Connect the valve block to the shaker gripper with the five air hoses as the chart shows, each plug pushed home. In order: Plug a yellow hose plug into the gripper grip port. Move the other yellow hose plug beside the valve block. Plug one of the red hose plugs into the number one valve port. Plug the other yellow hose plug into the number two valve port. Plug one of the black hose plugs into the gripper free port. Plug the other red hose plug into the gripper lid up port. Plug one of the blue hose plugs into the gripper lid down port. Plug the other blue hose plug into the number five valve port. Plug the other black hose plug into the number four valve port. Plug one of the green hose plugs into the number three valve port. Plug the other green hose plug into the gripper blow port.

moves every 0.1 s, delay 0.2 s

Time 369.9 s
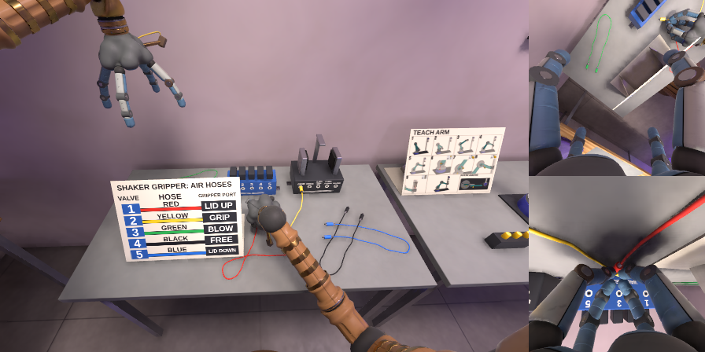C544 R496686397483571569419450531013t500484679i516501679m500516679r483500679e570674274 L411575411500600500600500503196t500610679i610500679m500390679r390500679e369532320

R503500492500498500500i502497501
R503500493500498500500
R502500493500498500500
R503500492t500499499i503497501
R503500492500499500500
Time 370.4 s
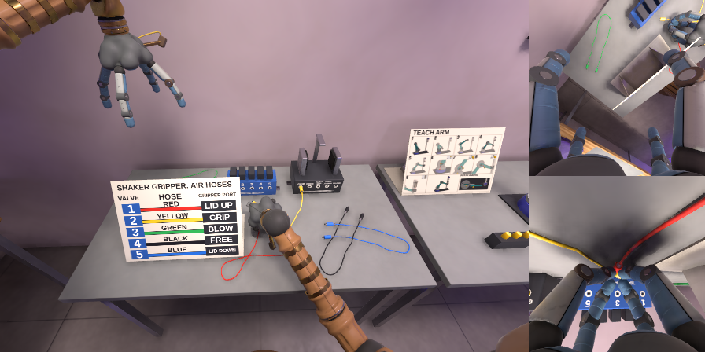C544 R497686393480571568418450528013t500484679i516501679m500516679r483500679e568676268 L411575411500600500600500503196t500610679i610500679m500390679r390500679e369533320

R503500492500498500500
R503500492500498500500
R503500493500499500500i502497501
R503500493500499500500t500501499i498499499m500497498r503500498
R502500494t500505497i491500495m500491495r509500495
